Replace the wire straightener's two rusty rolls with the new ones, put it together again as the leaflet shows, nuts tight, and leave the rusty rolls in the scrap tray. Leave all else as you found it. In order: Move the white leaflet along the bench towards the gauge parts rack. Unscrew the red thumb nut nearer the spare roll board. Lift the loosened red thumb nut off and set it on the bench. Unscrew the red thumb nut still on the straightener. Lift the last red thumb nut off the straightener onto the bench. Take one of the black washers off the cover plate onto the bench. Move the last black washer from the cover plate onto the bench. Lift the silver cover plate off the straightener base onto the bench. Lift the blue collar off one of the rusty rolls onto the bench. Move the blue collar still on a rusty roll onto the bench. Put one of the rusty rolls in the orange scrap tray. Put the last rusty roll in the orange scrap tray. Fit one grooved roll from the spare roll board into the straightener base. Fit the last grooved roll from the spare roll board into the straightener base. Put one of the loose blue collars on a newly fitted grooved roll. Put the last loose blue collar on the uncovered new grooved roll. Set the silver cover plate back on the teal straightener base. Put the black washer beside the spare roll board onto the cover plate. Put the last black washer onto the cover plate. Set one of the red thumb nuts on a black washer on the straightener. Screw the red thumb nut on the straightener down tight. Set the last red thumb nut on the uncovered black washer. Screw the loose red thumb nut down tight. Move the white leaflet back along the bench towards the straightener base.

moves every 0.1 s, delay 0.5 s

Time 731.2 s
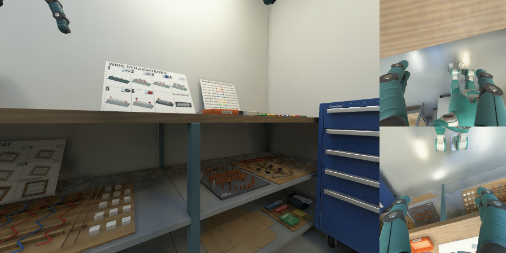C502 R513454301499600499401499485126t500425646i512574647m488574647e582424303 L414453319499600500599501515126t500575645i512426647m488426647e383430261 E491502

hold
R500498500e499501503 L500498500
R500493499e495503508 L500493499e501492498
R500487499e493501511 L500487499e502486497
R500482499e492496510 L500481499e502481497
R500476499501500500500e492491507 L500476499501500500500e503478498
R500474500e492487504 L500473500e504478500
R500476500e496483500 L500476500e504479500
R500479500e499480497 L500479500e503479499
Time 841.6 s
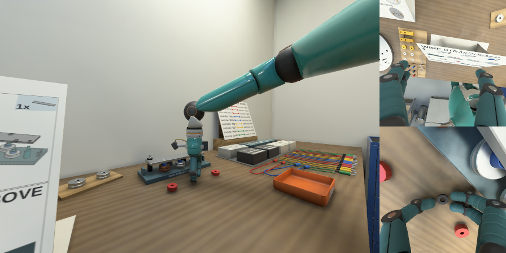C502 R504555362501600500514500599025t500478629i512521631m488520631e568467336 L384460254499600499575501566126t500575645i512426647m488426647e398436190 E459502

R478468504500513500500
R463476506500524500500
R452485508501535500500e454496503
R446490509501541500500e445499501
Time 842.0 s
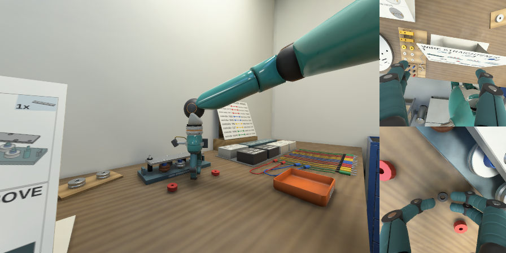C502 R504549362501600500515500599025t500478629i512521631m488520631e569465336 L384460254499600499575501566126t500575645i512426647m488426647e398436190 E459502

R445490510501542500500e443502497
R449491509501540500500e447505493
R455492508501535500500e451506490
R466494506501527501500e461505491
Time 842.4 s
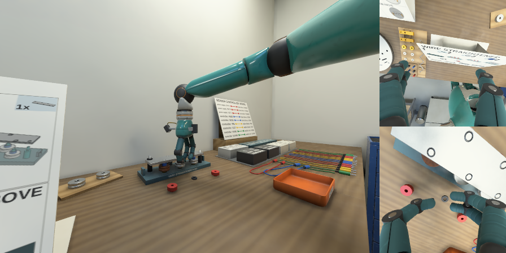C502 R486538365501600500554500584025t500478629i512520631m488520631e557462337 L384460255499600499575501566126t500575645i512426647m488426647e398436190 E459502

R478497504501517501500
R490499502500509500500
R497500501
hold
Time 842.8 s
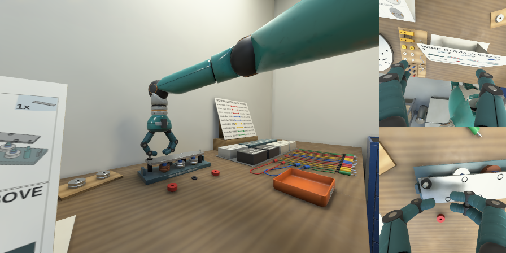C502 R468535368501600500588499547025t500478629i512520631m488520631e533464334 L384460254499600499575501566126t500575645i512426647m488426647e398436190 E459502

R500500500
hold
hold
R500504499
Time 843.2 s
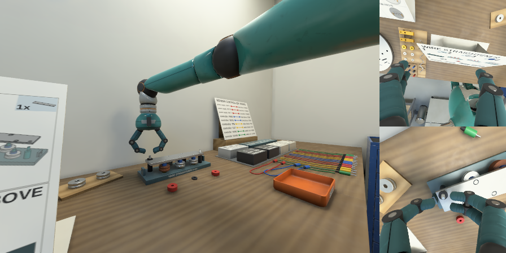C502 R462534369501600499595500532025t500478629i512520631m488520631e525466332 L384460254499600499575501566126t500575645i512426647m488426647e398436190 E459502

R501509497
R501513498
R501514499
R500512500
R500507500
R500503500
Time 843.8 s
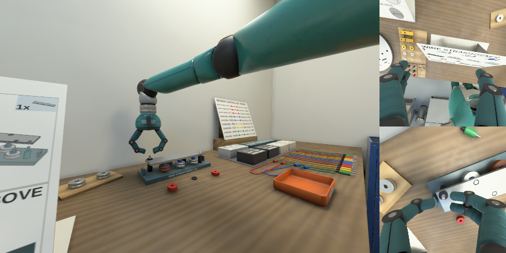C502 R462536368501600499595500532025t500478629i512520631m488520631e526467332 L384460254499600499575501566126t500575645i512426647m488426647e398436190 E459502

hold
R500502500500500500500
hold
Rt500504500i500496500m500496500
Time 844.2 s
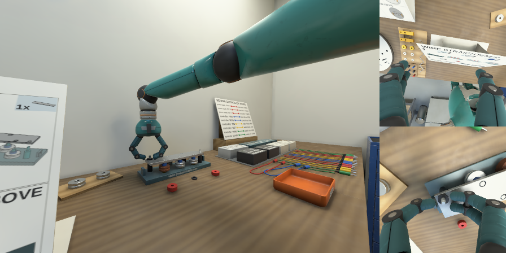C502 R462540368501600500595500532024t500478629i512520630m488520631e526469333 L384460254499600499575501566126t500575645i512426647m488426647e398436190 E459502

Rt500505500
Rt500499500i500496500m500496500
Rt500499500i500496501m500496501
Ri500496501m500496501
Ri500496501m500496501
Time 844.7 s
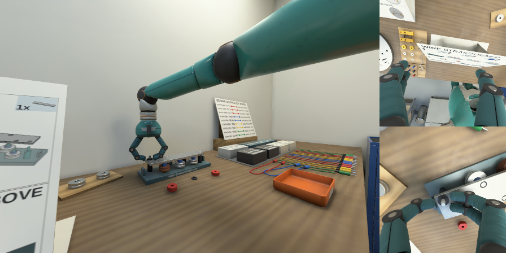C502 R462540369501600500595500532023t500479629i512519630m488519630e526469333 L384460254499600499575501566126t500575645i512426647m488426647e398436190 E459502

Ri500495500m500495500
Ri500495500m500495500
Rt500503499i500500501m500501500
Rt500505498i500499499m500500499
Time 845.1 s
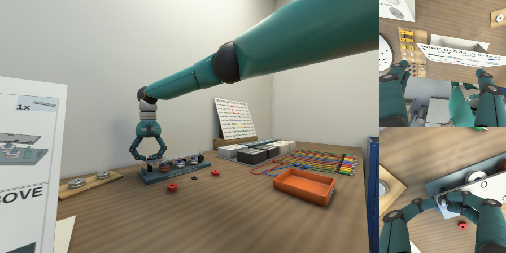C502 R462540368501600500595500532018t500479630i512514630m488514630e526469333 L384460254499600499575501566126t500575645i512426647m488426647e398436190 E459502

Rt500506497m500499499
Rt500506498i500497499m500497499
hold
hold
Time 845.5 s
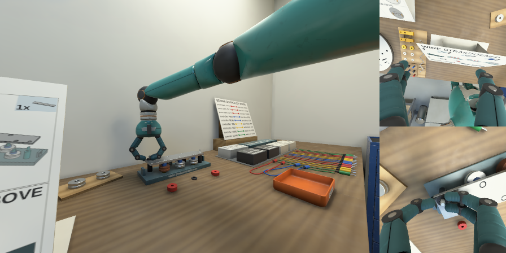C502 R462540369500600500595500532016t500479630i512511631m488511630e526469333 L384460254499600499575501566126t500575645i512426647m488426647e398436190 E459502

R500495500
R500488499
R499478499
R497474496500497500500t500503499i500496498m500497499
R493480489500481500500
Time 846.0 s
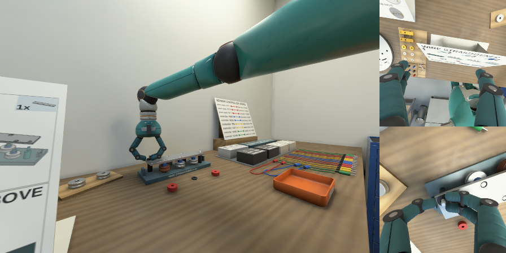C502 R462540369500600500595500532015t500480630i512512630m488512630e526469333 L384460254499600499575501566126t500575645i512426647m488426647e398436190 E459502

R488491481500464500500e497492497
R486497477499454500500t500502499i500497499e495495497
R485499476499449499500e494499497
R485504475500448499500t500503498e493502498
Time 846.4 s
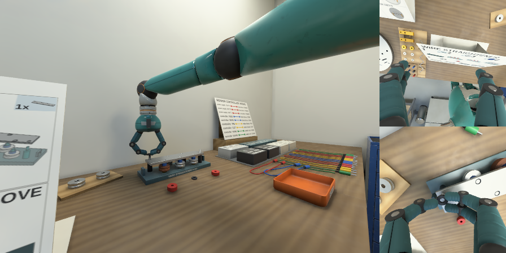C502 R461532368501600500594500533010t500483629i512511631m488510630e526465332 L384460254499600499575501566126t500575645i512426647m488426647e398436190 E459502

R485507475500450500500t500504498i500496498m500497499e494504499
R486513478499460500500e493507498
R489524482499472500500
R492536488500485500500
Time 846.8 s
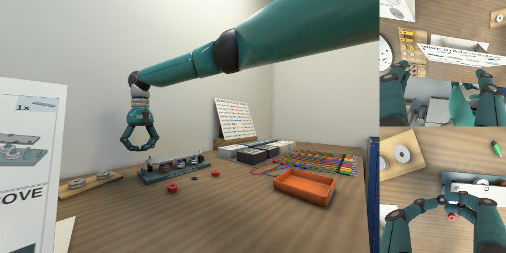C502 R456530359501600500556500583010t500483629i512511631m488510630e525463331 L384460254499600499575501566126t500575645i512426647m488426647e398436190 E459502

R497544494500495500500t500503499i500497499
R499541498
R500530501t500503498m500498499
R500519500
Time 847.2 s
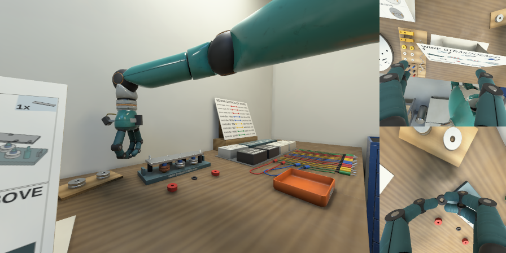C502 R450538348500600500497500600010t500483630i512511631m488510630e522466331 L384460254499600499575501566126t500575645i512426647m488426647e398436190 E459502

R500512500
R500505500
hold
Rt500504499
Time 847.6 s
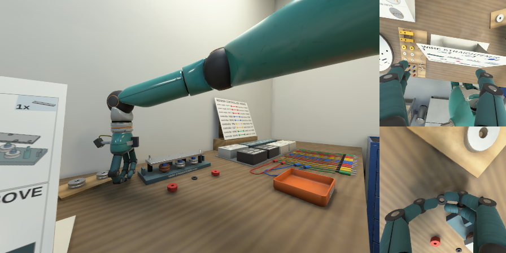C502 R449552348501600500495500600010t500483630i512511631m488509630e520475331 L384460254499600499575501566126t500575645i512426647m488426647e398436190 E459502

Rm500497499
R500500500
Rt500504498i500496498
hold
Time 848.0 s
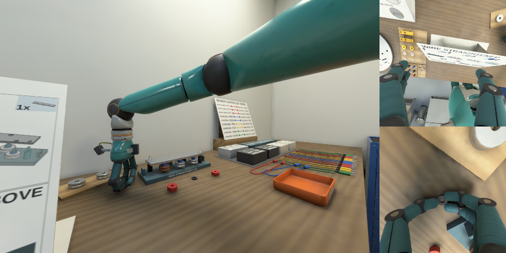C502 R449555347500600500495500600010t500483629i512511631m488510631e519477331 L384460254499600499575501566126t500575645i512426647m488426647e398436190 E459502

hold
Rt500503498i500497498
Rt500501499i500499499m500499499
R500501500t500499500i500501500m500501500
Rt500498500i500502500m500502500
Rt500496500i500504500m500504500
Rt500495500i500505500m500505500
Rt500496500i500510500m500509500
Rt500499500i500510500m500507500
hold
Ri500505500
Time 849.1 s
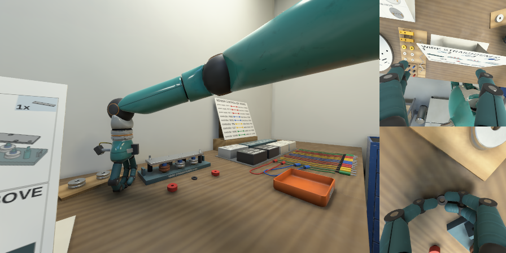C502 R449555347500600500495500600015t500481629i512513631m488512631e519477331 L384460254499600499575501566126t500575645i512426647m488426647e398436190 E459502

Ri500502500
hold
R500499500i500499500
R501490500i500497500
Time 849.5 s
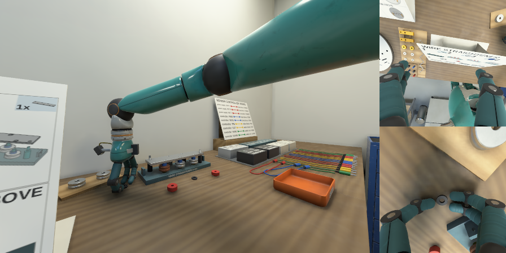C502 R449555347500600500495500600025t500478629i512522631m488520631e519477331 L384460254499600499575501566126t500575645i512426647m488426647e398436190 E459502

R500480500
R500471500
R500467500
R500472500i500499500
R500482500
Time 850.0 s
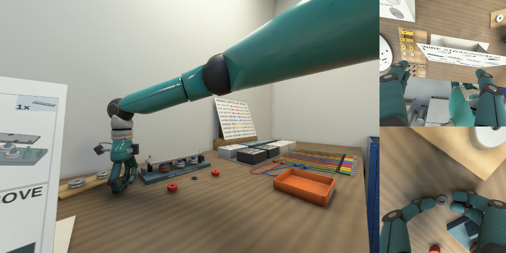C502 R449553347500600500495500600026t500479629i512523631m488520631e520476331 L384460254499600499575501566126t500575645i512426647m488426647e398436190 E459502

R500492500
hold
R500499500
hold
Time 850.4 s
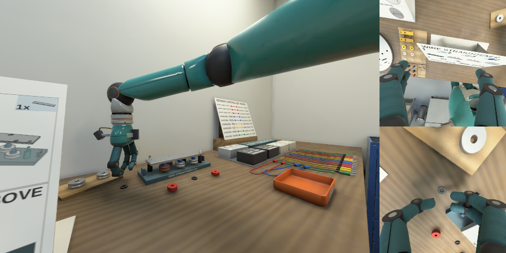C502 R449540347500600500495500600025t500479629i512520631m488520631e521470331 L384460254499600499575501566126t500575645i512426647m488426647e398436190 E459502

R500500500
Rt500496504i500504504m500504504
Rt500483514i500519514m500518514
Rt500462518i500538517m500538517
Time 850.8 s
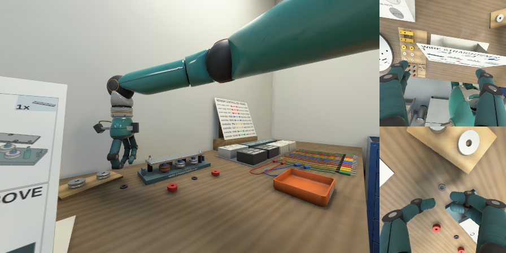C502 R449538347500600500495500600024t500479629i512520630m488520631e521469331 L384460254499600499575501566126t500575645i512426647m488426647e398436190 E459502

Rt500458512i500541511m500542511
Rt500468503i500533502m500534502
Rt500481497i500519498
Rm500508498
hold
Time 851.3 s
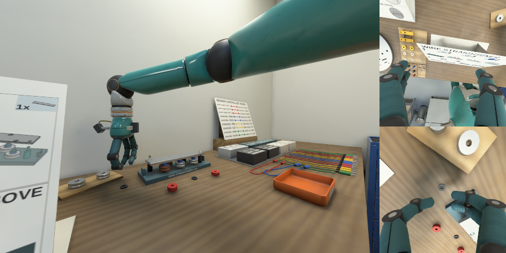C502 R449538347500600500495500600048t500468640i512532641m488532641e521469331 L384460254499600499575501566126t500575645i512426647m488426647e398436190 E459502

Rt500502500i500498500m500499500
R500493500t500511500i500489500m500490500
R501485501t500512500i500488500m500489500
R508476507500497500500t500510499i500490499m500490499e508485500
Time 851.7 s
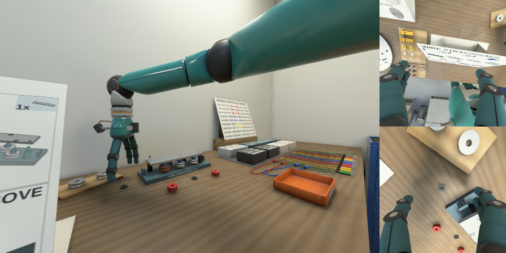C502 R449538347500600500495500600126t500427646i512572647m488572647e521469331 L384460254499600499575501566126t500575645i512426647m488426647e398436190 E459502

R517472515500494500500t500507499i500490499m500490499
R527477525500489500500t500506500i500489500m500489500
R536491532499484500500t500505500i500488500m500488500
R540498536499481500500t500506500i500495500m500490500
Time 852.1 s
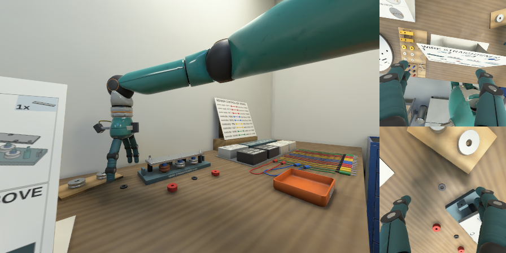C502 R449535348500600500495500600112t500435646i512564647m488564647e522468331 L384460254499600499575501566126t500575645i512426647m488426647e398436190 E459502

R541500537500480500500t500507500i500495500m500495500e529501508
R540500536500480499500t500508500i500496500m500497500e526500505
R540500535500480499500t500499500i500497500m500498500e523502505
R535503532500482500500t500498500e519505504
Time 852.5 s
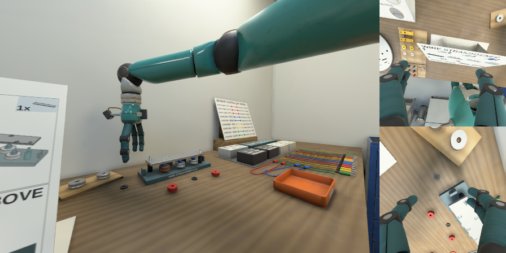C502 R460527357500600500479500598091t500443645i512551647m488552647e531464333 L384460254499600499575501566126t500575645i512426647m488426647e398436190 E459502

R529504527500486500500t500503500e514505502
R518507517500491500500t500503500i500498500m500498500
R508512507t500507500i500495500m500495500
R501509502t500501500i500499500m500499500
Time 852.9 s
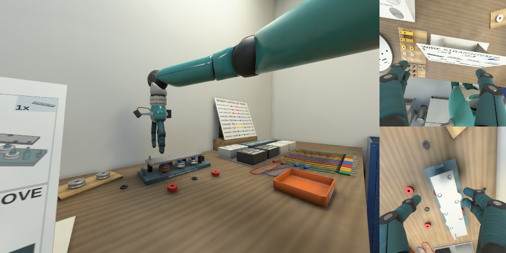C502 R475527371500600500455500589079t500450645i512546647m488546647e542464336 L384460255499600499575501566126t500575645i512426647m488426647e398436190 E459502

Rt500502500i500501500m500502500
hold
hold
hold
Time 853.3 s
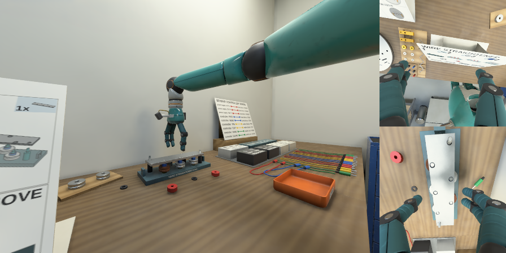C502 R486530381500600500439500579076t500451646i512545647m488544647e547467337 L384461254499600499575501566126t500575645i512426647m488426647e398436190 E459502

R500505500500501500500t500501500i500499500m500499500
R501511500500502500500t500503500i500497500m500497500
R501515500t500501500i500499500m500499500
R501515500
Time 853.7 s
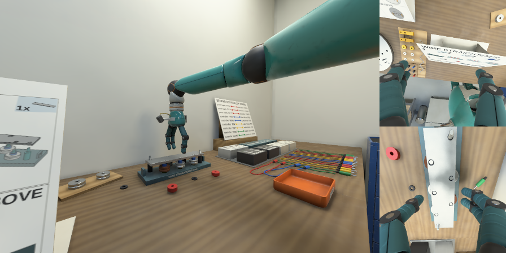C502 R486531381500600500439500580074t500454646i512544647m488545647e547468337 L384460254499600499575501566126t500575645i512426647m488426647e398436190 E459502

R500513500i500501500
R500510500
R500506500
hold
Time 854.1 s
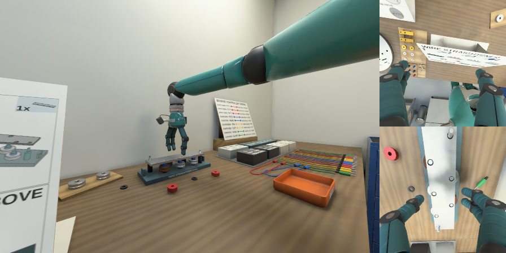C502 R486534381500600500441500581071t500455646i512543647m488544647e547469337 L384460254499600499575501566126t500575645i512426647m488426647e398436190 E459502

hold
Rt500504500i500496500m500496500
Rt500505500i500495500m500495500
Rt500505500i500495500m500495500
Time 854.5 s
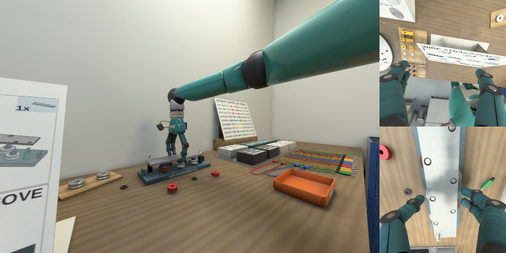C502 R486539381500600500441500581071t500455646i512544647m488544647e547471338 L384460254499600499575501566126t500575645i512426647m488426647e398436190 E459502

Rt500505500i500495500m500495500
Rt500505500i500495500m500495500
Rt500505500i500495500m500495500
Rt500505500i500495500m500495500
Rt500505499
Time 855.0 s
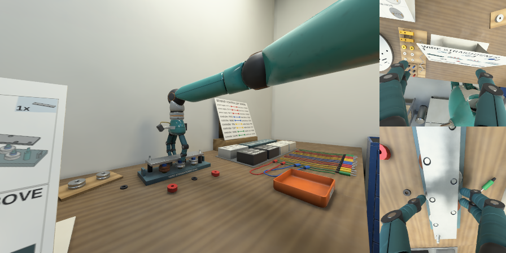C502 R486539381500600500441500581063t500459646i512539647m488539647e547471338 L384460254499600499575501566126t500575645i512426647m488426647e398436189 E459502

Rt500515497i500489498m500488498
Rt500525493i500481496m500481496
Rt500528492i500479495m500478495
Rt500528491i500477494m500477494
hold
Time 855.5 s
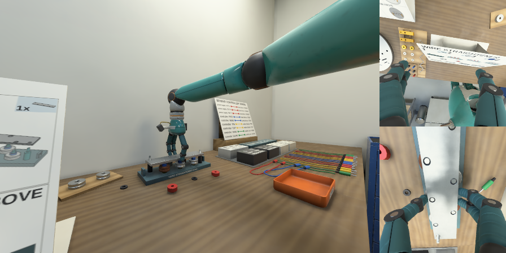C502 R486539381500600500441500581053t500465645i512535647m488535647e547471338 L384460254499600499575501566126t500575645i512426647m488426647e398436189 E459502

hold
R500496500
R500493500
R500488500
R500485499
R500479499
R502477497
R509482488e516485499
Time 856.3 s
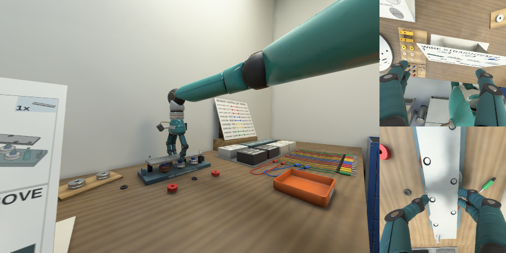C502 R486538381500600500441500581052t500466645i512535646m488535647e547471338 L384460254499600499575501566126t500575645i512426647m488426647e398436189 E459502

R517492476
R525497465
R530498459
R531504458
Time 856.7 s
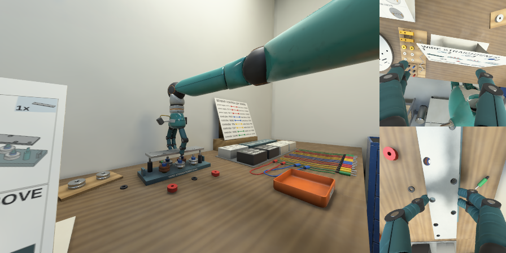C502 R487529380500600500441499581052t500466645i512535646m488535647e548468337 L384460254499600499575501566126t500575645i512426647m488426647e398436189 E459502

R527512462
R518527475e520502496
R509538487
R504537495
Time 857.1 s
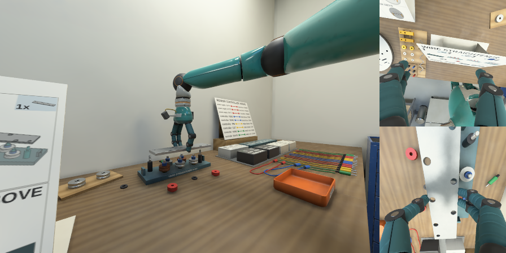C502 R496528367500600501441499581052t500466645i512535646m488535647e564462336 L384460254499600499575501566126t500575645i512426647m488426647e398436189 E459502

R501529498500499500500
R500518500
R500510500
hold
